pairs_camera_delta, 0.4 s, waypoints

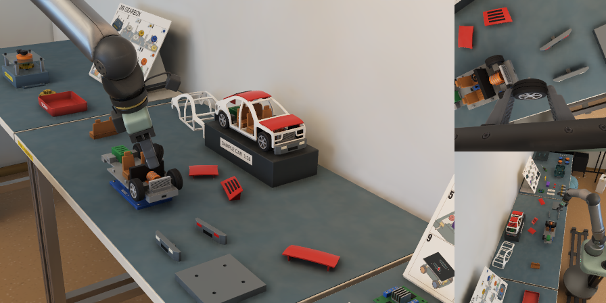R -154 4 1230, 20 77 61, 26 56 -79, 49. Base. Camera 671, 0 -92 -39

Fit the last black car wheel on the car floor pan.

position x=+0 y=+0 z=+0 rotation rx=+0.0 ry=+0.0 rz=+0.1 grip=-10 | base forward=+0 left=+46 turn_left=+0.0
